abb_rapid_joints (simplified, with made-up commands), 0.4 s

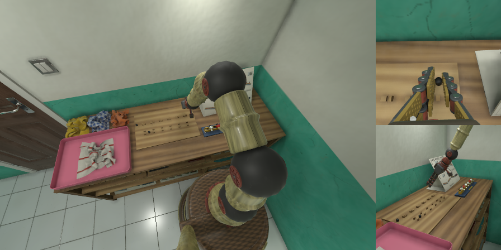R joints -2 12 51 88 0 -8 0, 705 24 105, 60 2 -80, 3 -100 0, 14. Torso joints 257. Base. Camera 44 175 933, 50 -13 -85, -25 -97 0
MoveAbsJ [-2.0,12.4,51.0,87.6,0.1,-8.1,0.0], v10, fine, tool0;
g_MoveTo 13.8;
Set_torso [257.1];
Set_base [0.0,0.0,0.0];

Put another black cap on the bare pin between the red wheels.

MoveAbsJ [-0.8,13.3,44.5,86.9,0.5,13.1,-0.3], v100, fine, tool0;
g_MoveTo 10.1;
Set_base [0.0,-0.1,0.0];
